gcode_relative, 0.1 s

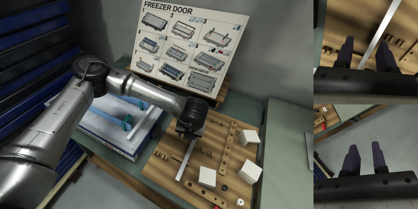R 303 -321 383, 39 0 -92, -1 -100 0, 25. L 529 182 100, 18 9 -98, 47 -88 0, 44. Base. Head 44 48. Camera 217 54 621, 48 46 -74, 69 -72 0

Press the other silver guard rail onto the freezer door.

T2 G91 G1 X-9.4 Y-9.6 Z-4.9 A-0.1 B-0.8 C-3.2 S44.2
